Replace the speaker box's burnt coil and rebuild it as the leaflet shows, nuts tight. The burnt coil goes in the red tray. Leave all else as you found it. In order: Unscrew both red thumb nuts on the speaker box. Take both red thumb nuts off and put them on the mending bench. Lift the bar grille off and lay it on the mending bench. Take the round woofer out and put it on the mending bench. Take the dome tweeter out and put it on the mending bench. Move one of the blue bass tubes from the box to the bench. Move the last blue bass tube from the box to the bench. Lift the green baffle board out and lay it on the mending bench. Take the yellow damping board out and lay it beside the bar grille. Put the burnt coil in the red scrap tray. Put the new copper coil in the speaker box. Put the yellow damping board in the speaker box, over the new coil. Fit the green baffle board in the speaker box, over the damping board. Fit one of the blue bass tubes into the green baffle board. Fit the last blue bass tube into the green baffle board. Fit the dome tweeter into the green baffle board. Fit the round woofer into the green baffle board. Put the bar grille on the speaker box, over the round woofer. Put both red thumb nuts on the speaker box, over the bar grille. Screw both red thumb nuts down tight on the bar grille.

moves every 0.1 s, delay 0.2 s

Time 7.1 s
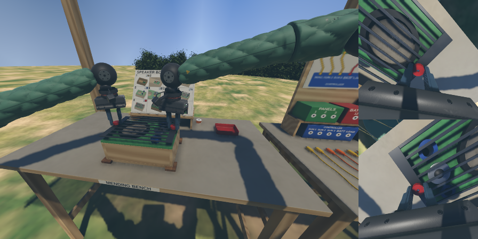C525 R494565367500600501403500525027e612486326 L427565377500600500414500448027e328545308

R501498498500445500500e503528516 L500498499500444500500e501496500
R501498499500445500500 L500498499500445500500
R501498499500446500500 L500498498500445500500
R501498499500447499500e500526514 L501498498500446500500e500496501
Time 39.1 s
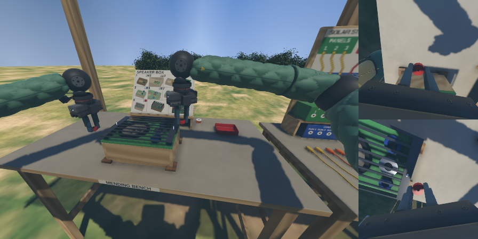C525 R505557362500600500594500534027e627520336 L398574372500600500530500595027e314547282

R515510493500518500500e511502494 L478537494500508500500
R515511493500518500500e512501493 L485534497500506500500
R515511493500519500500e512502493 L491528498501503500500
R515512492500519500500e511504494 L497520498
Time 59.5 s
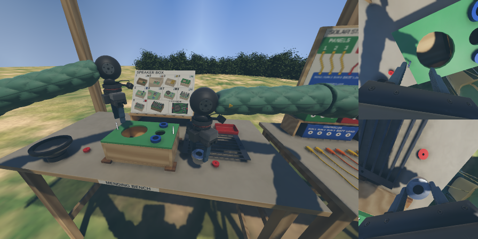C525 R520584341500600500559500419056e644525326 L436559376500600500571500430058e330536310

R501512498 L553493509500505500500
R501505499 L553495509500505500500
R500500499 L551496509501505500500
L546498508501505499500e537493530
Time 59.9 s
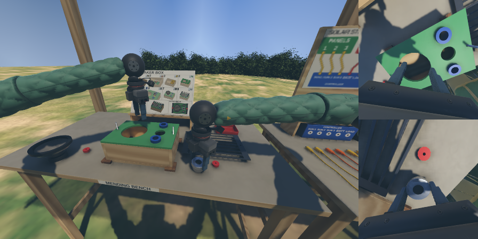C525 R520593341500600500559500419056e644531327 L461557380499600500565500424058e349529330

L540500507500504499500
L531503505500503500500
L522506503500502500500
L511504501
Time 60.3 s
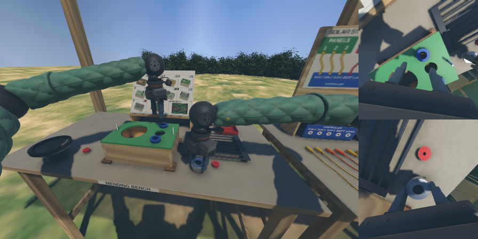C525 R519593341500600500559500419056e644531327 L478558384500600500560500420058e363527341

R500498499
hold
L500498499
hold
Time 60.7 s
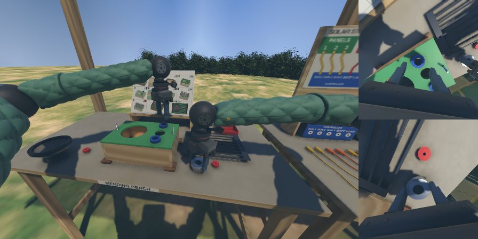C525 R520593341500600500559500419056e644531327 L481559384500600500559500420058e365527342

hold
R500499499
hold
R500499499
hold
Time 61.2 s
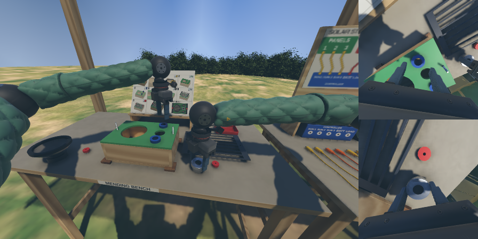C525 R520593341500600500559500419056e644531327 L481559384500600500559500420058e365527342

R500498500
hold
R500498499 L500505499500501500500
L500516499
L500523499
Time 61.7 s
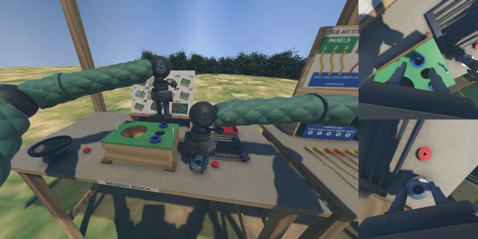C525 R519593341500600500559500419056e644531327 L481560384500600500559500419058e364528342

L500522499e500512503
L501518499e500508502
L500512498e502508503
L500506498
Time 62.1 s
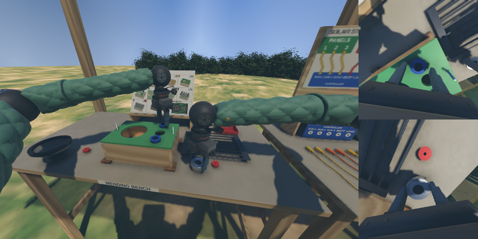C525 R519593341500600500559500419056e644531327 L481569384500600500559500419058e364531342

hold
hold
R500499499500500500517 L501499499501500500466
hold
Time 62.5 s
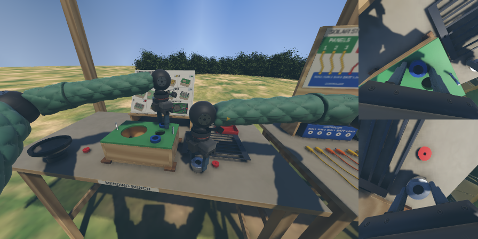C525 R519593341500600500559500419056e644531327 L481571384500600500559500419058e363532343

L500499499500500500500
hold
hold
hold
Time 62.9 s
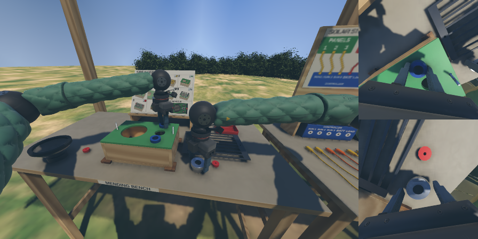C525 R519593341500600500559500419073e644531327 L481571384500600500559500419042e363533343

L501487499
L501475499
L501462499
R500496499 L498456498e506482499
R500484499 L489455493e498482493
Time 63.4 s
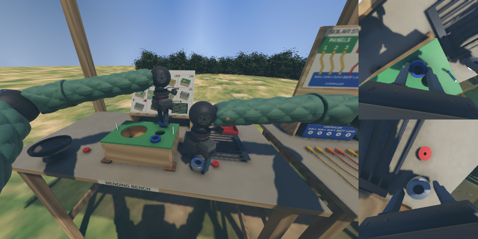C525 R519593341500600500559500419073e644531327 L481565384500600500559500419042e364529342

R499471499 L478460488e488487487
R491462501 L466473483
R481459504500500500485e482480507 L456485480
R470463507e471480514 L452496480
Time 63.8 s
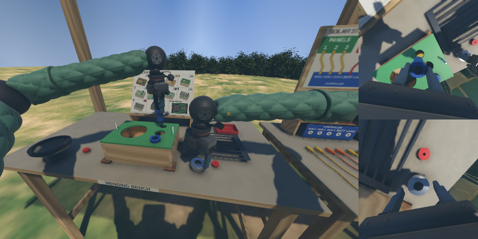C525 R519585341500600500558500419073e642525327 L474547381500600501559500419042e358523336

R463468510e464483519 L452501479
R460475511e460486521 L454504479
R458479511e457488521 L454505479
R458482511e456491520 L455504478
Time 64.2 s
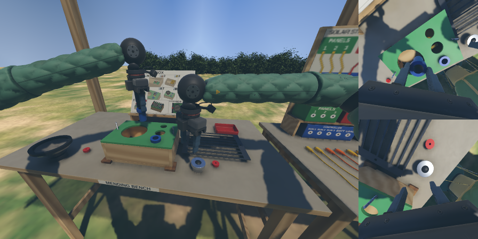C525 R506570345500600500559500419058e628516334 L454546373500600501559500419042e342527322

R458484511e457492518 L455504478
R461485510 L454505478
R467487508 L454506478
R474489507 L455508479
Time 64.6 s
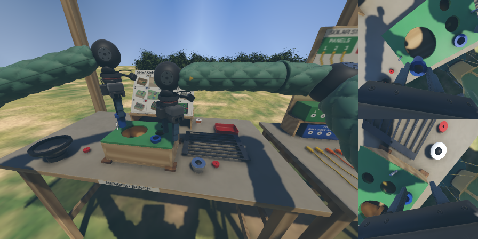C525 R487563351500600500558499419058e611510341 L434549364500600501559500419042e327534305

R481491505 L457511479
R490495502 L459516480
L461522481
L471532486e484518462
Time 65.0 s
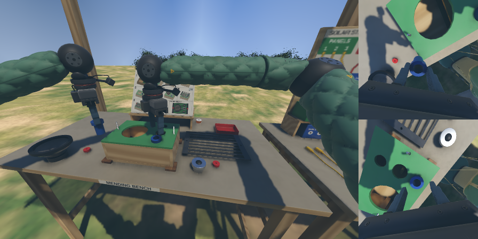C525 R477559354500600500558500419058e603509344 L415554356500600501559500419042e316544286

L482540491
L492542496
L498541498
L501535499
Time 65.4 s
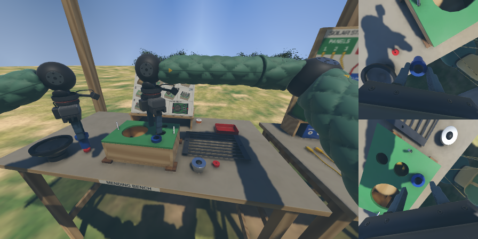C525 R477559354500600500559500419058e603509344 L403569351500600500559500419042e311551273

L501528499
L501520499
L501512499
L501505499
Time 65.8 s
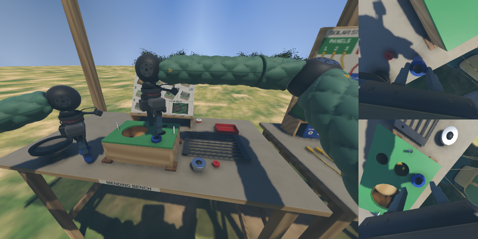C525 R477559354500600500559500419058e603509344 L403585351500600500559500419042e310554270

hold
hold
hold
R501510500
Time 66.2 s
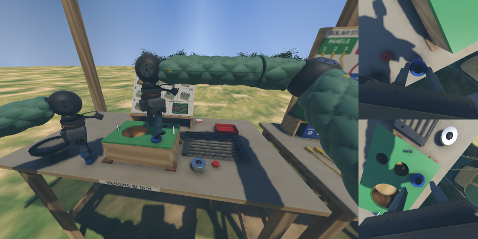C525 R477559354500600500559500419058e602509344 L403586351500600500559500419042e309554270

R501520500
R501524500500499500500e499513506
R501520499e498510505
R501515498
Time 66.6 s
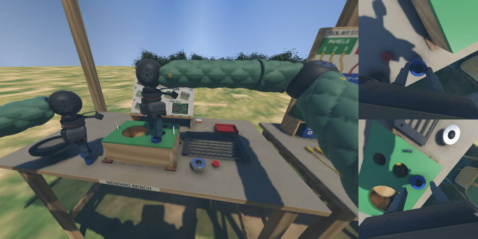C525 R477565355500600500559500419058e602512345 L403586351500600500559500419042e309554270

R501509499
hold
R501500499
R500499499500500500466 L501504499500500500516
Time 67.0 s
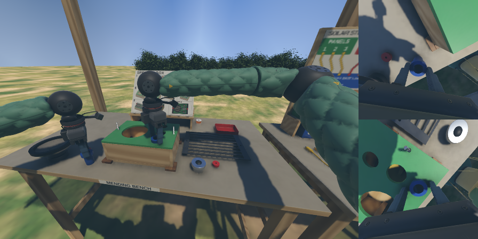C525 R477572354500600500559500419058e603515346 L403586351500600500559500419042e309554270

hold
hold
hold
L502496498
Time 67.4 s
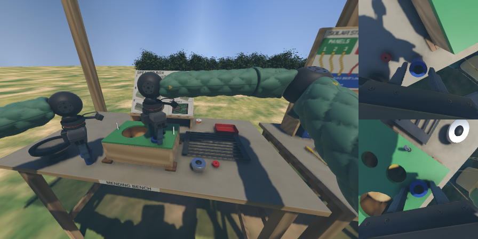C525 R477572354500600500559499419042e602515346 L403588351500600500559500419058e310555270

R502498498
hold
hold
hold
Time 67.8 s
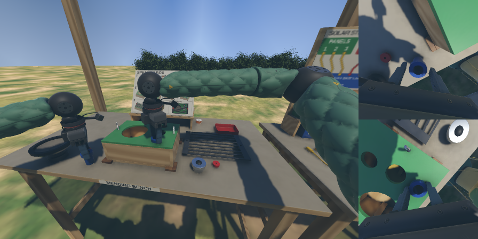C525 R477572354500600500559500419042e603515346 L403587351500600500559500419058e310555270

R501488499 L502483499500499500500
R501475499 L506467500500498500500
R501462499 L517459504500495500500
R505457498e499483493 L529460508500490500503e514481539
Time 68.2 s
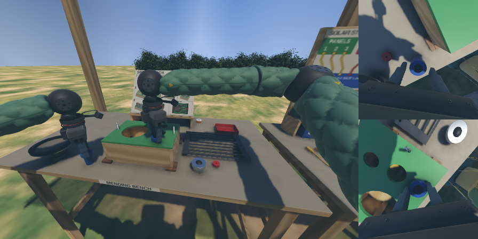C525 R477567354500600500559500419042e603513345 L404581351500600500560500420058e310553272

R519462495e513486489 L541467512500486500500e519478548
R534474492e528494486 L548476514500484500500e522480552
R544489490e538504486 L551484515500483500496e526482552
R548502489e542511486 L552488514500483500500e528482550
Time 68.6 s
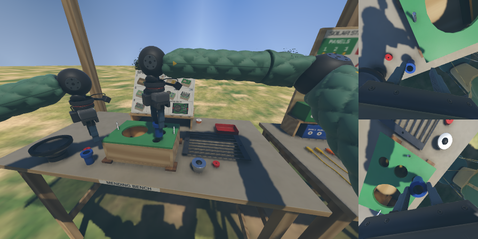C525 R485552353500600500559500419042e610506340 L420567356500600500574500433061e318544291

R548511489e543516485 L551490515500483500500e530482549
R547514489e543518484 L551490515501483500500e533483546
R547516489e542520482 L551490514501483500500e535483545
R547517489e543521480 L550490514500483499500e536484542
